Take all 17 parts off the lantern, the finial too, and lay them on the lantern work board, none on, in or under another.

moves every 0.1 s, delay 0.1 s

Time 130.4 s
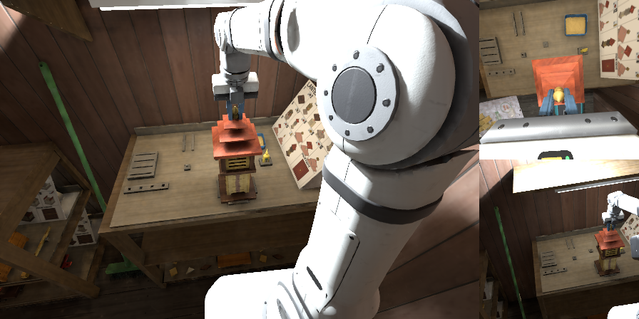C547 R497589374499599514599499511018e528515279 E494546

R500497499493500499500
R500496499493500499500
R500497499493500499500
R501497499494500500500
R501496500
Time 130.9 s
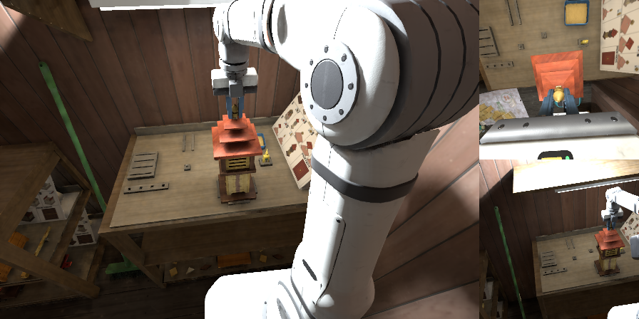C547 R497587373501600502599499511018e526517284 E494546

R500494500499500500500
R500494499
R500494500
R500494500
R500494500
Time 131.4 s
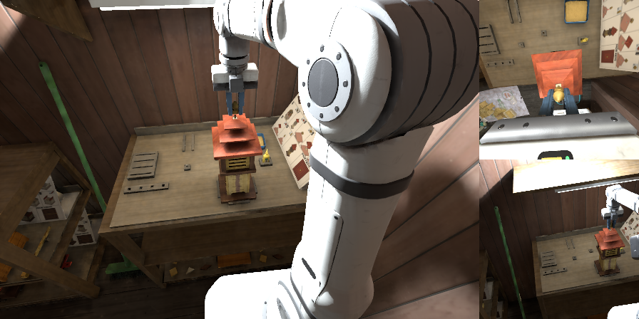C547 R497584373500600500599500511018e526517286 E494546

R499494500
R500494500
R500496500
hold
hold
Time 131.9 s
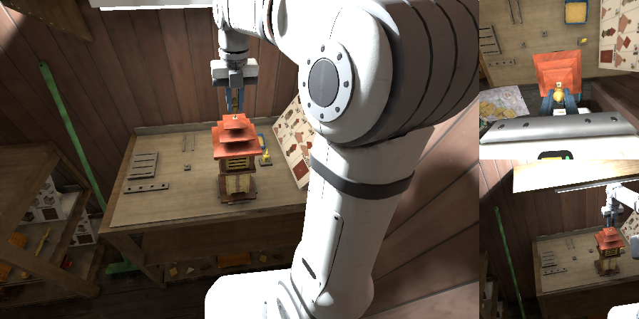C547 R497582373500600500599500511018e526517285 E494546

R490499498
R479498497
R465497496
R456499495
R453503495
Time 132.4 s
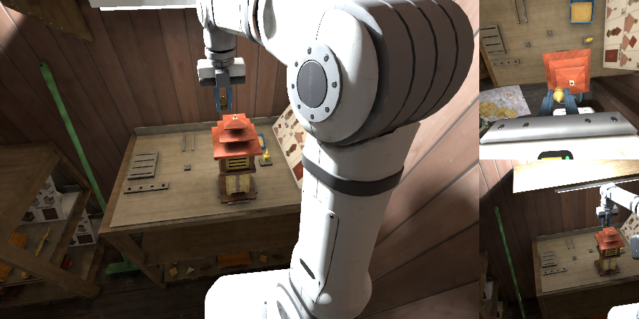C547 R487581372501600500599499511018e524517287 E494546

R453509495
R456515496
R458521497
R460524497
R461526497
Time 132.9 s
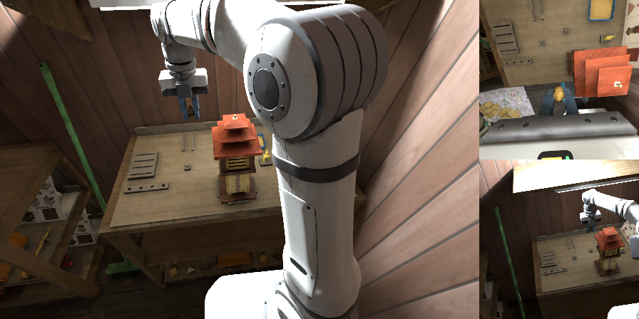C547 R464588371501600500599499511018e515520292 E494546

R462527497
R462528498
R462529498
R462529498500499500500
R463529498
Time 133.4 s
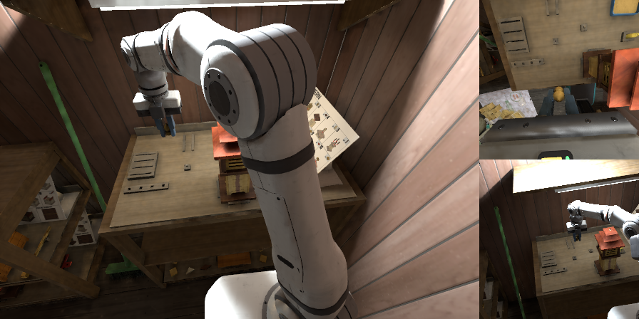C547 R445602369501600500599499511018e504525299 E494546

R465529500
R468531503
R472532507
R477536511
R481538514500500501500
